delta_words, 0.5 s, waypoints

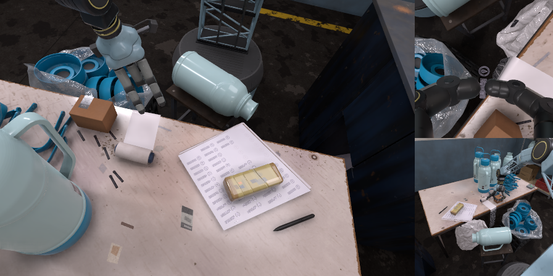R -138 499 505, 23 95 22, 38 12 -92, 4, tips 0 -16 157, 30 116 163, 0 11 160, -30 115 165. Camera 1237, 10 85 51, 99 -12 0

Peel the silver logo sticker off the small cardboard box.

R right 92 down 32 away 55 tipaway 3 ccw 14 tipright 9 close 2t500501500i500500500m500499500r500504496
